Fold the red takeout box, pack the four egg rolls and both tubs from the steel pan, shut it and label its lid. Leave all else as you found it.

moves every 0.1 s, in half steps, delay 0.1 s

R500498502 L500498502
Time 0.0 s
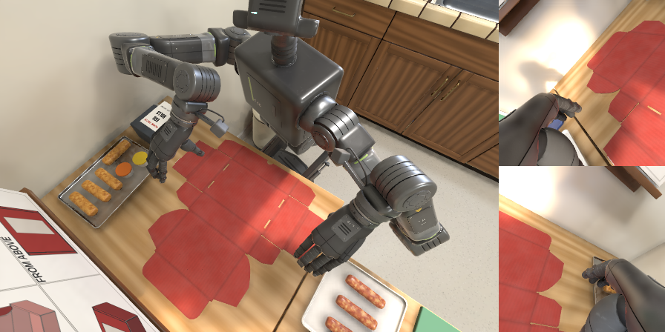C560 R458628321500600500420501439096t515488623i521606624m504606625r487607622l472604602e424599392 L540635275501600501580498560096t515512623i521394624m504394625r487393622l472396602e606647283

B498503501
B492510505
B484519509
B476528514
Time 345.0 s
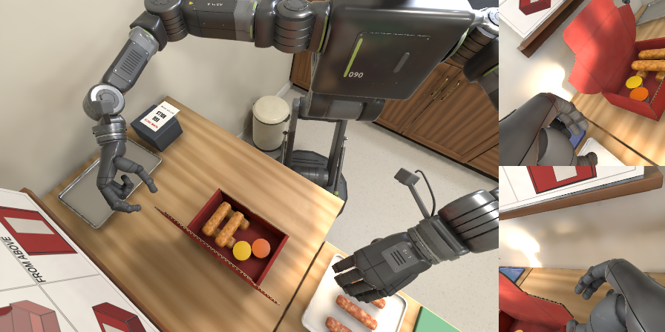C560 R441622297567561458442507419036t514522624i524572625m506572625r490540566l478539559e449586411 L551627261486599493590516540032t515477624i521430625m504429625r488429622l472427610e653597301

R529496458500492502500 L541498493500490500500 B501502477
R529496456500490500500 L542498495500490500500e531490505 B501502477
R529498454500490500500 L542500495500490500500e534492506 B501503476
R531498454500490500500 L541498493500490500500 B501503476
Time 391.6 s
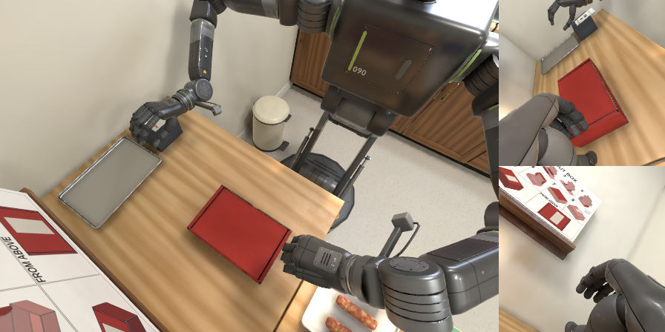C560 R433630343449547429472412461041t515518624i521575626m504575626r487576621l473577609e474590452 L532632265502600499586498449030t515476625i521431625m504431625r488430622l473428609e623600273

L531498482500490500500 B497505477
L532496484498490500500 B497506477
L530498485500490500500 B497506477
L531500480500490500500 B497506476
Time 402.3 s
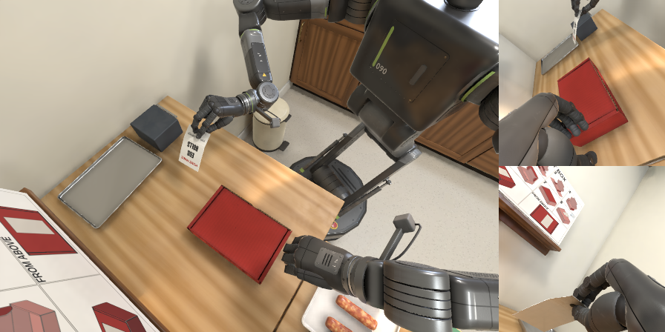C560 R471626341425547454459412475000t515542623i525551625m506553624r490543556l478541551e503600443 L533633265501600499586499448030t515476625i521431625m504431625r488430622l473428609e627598249

R556498415e493518412
R558500415500496500500e498520409
R558500415e504520408
R558500415500496500500e511520409
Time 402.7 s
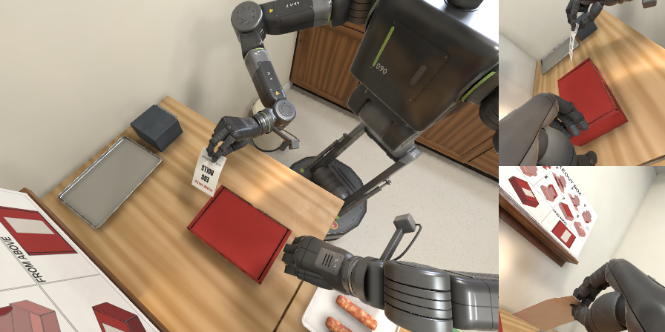C560 R481627325426547452460412474000t515542623i525551625m506553624r490543556l478541551e503603429 L533633265501600499586499448030t515476625i521431625m504431625r488430622l473428609e627598249

R556498415e517518408
R555498417500496500500e521514409
R554496415e527512410
R546496425e527510422
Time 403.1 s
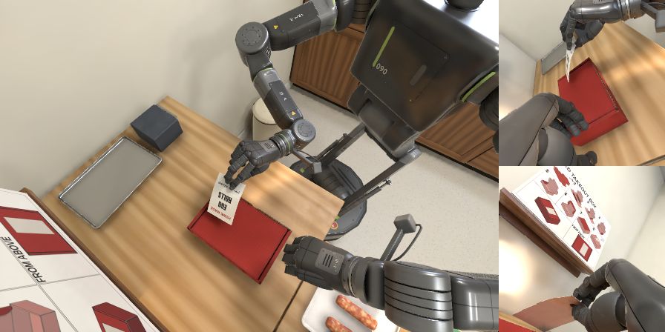C560 R493627306427547450461412473000t515542623i525551625m506553624r490543556l478541551e506607409 L533633265501600499586499448030t515476625i521431625m504431625r488430622l473428609e627598249

R527494457498498500500
hold
R501496504
hold
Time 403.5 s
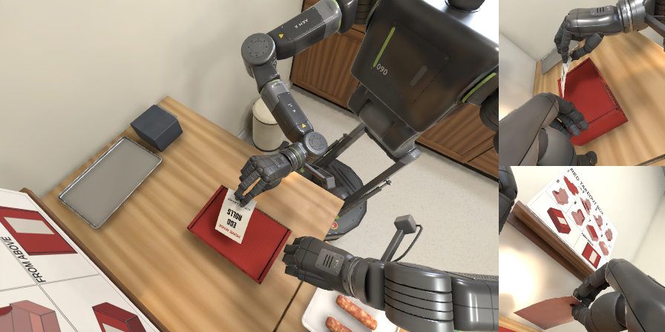C560 R498626297428547450461412473000t515542623i525551625m506553624r490543556l478541551e509608399 L533633265501600499586499448030t515476625i521431625m504431625r488430622l473428609e627598249

R500502502500502500500 L497498505
R497510496500512500500 L485502507
R497520492500520500500 L471504511
R497524492500518500500 L464502512
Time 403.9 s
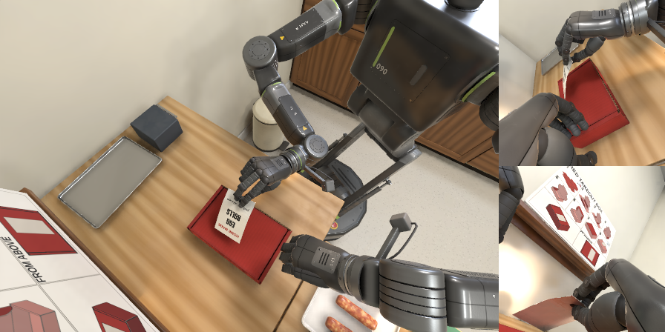C560 R497628297425547454460412475000t515542623i525551625m506553624r490543556l478541551e511609397 L531633266501600499586499448030t515476625i521431625m504431625r488430622l473428609e626599249

R497524496 L464500514
R500524502500504500500i496488495 L466500516
R503526508e507510495 L466502516
R506526509 L466502514
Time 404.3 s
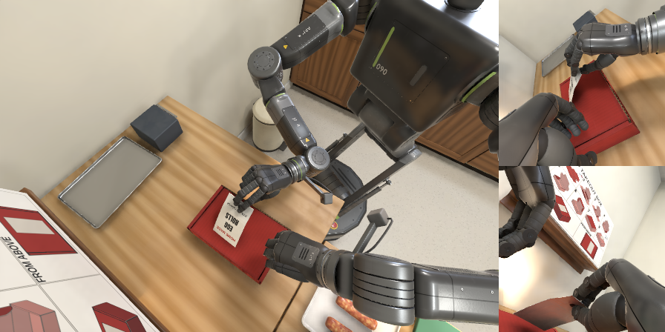C560 R497634296422547459458412478000t515542624i525550625m506553624r490543556l478541551e514614393 L523634268501600500586499448030t515476625i521431625m504431625r488430622l473428609e618600251

R506524509 L466502514
R506526509 L466502514
R506526511 L466504514
R506526509 L466504514
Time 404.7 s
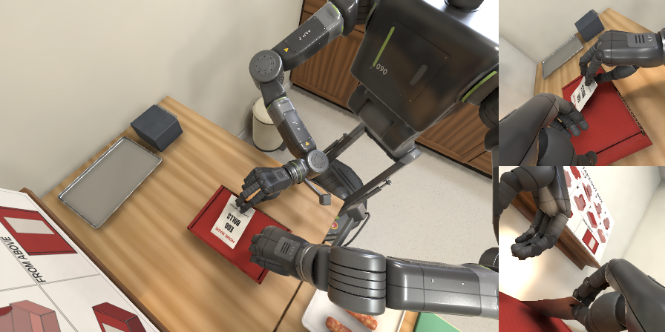C560 R498640297422547459458412478000t515542624i525550625m506553624r490543556l478541551e515617393 L515635270501600500586499448030t515476625i521431625m504431625r488430622l473428609e611600253

R505526507 L466502514
R505526505 L466500514500498500500
R503522504e507506495 L469500511
R502512502 L481498509
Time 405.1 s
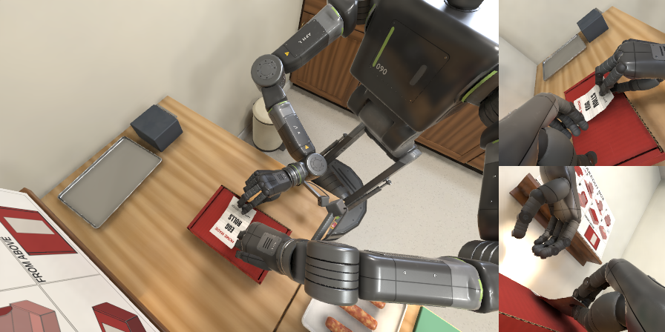C560 R498646299422547459458412478000t515542624i525550625m506553624r490543556l478541551e517620393 L508636273502600500586498449030t515476625i521431625m504431625r488430622l473428609e604601255

hold
hold
R501498504
Ri495488494
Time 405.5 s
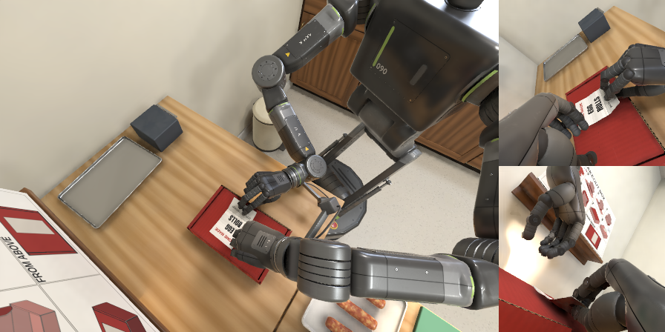C560 R499647298422547459458412478000t515542624i525550625m506553624r490543556l478541551e518620393 L506636273502600500586498449030t515476625i521431625m504431625r488430622l473428609e601601257

hold
R499498504 L501498504
R499498504 L499496506
hold
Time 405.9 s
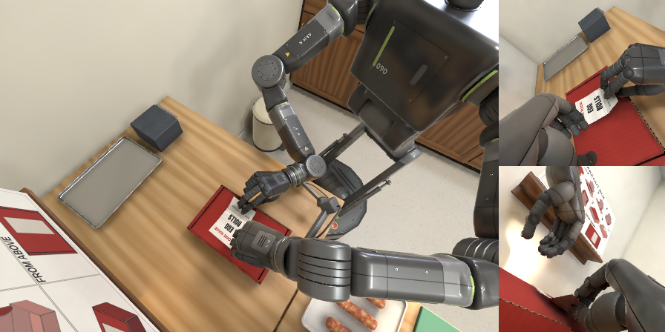C560 R498647299422547459458412478000t515542623i523551625m506553624r490543556l478541551e517620393 L506636273502600500586498449030t515476625i521431625m504431625r488430622l473428609e601601257

L501496504
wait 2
R500496502500498500500
R500492500500496500500
R499494496500496500500
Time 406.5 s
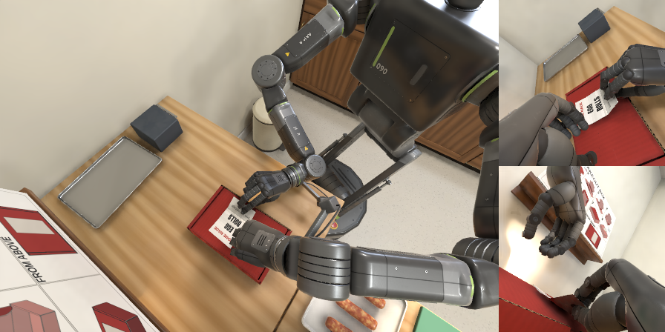C560 R498647299422547459458412478000t515542623i523551625m506553624r490543556l478541551e517620393 L506636274502600500586498449030t515476625i521431625m504431625r488430622l473428609e601601257

R499500494500496500500
hold
R500500500498498500500
hold
